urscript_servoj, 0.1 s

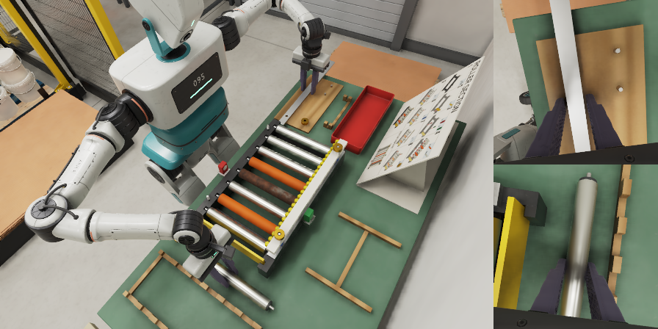R joints 103 68 -108 106 -96 71 -142, 497 -357 19, 26 0 -97, 2 -100 0, 31. L joints 102 95 -101 129 -90 91 -55, 302 401 22, 0 0 -100, 100 2 0, 33. Torso joints 306. Base. Camera 750 -465 885, -41 41 -81, 80 60 -10
servoj([1.8025, 1.1876, -1.8908, 1.8539, -1.6811, 1.2427, -2.4745]) # right
rq_move(193) # right
servoj([1.7725, 1.6629, -1.7622, 2.2493, -1.5768, 1.5899, -0.9596]) # left
rq_move(190) # left
set_torso([0.306])
set_base([0.000, 0.000, 0.0000])

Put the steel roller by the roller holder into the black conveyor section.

rq_move(255) # right
servoj([1.7714, 1.6631, -1.7635, 2.2503, -1.5789, 1.5876, -0.9590]) # left
rq_move(169) # left
set_base([0.000, 0.000, -0.0003])
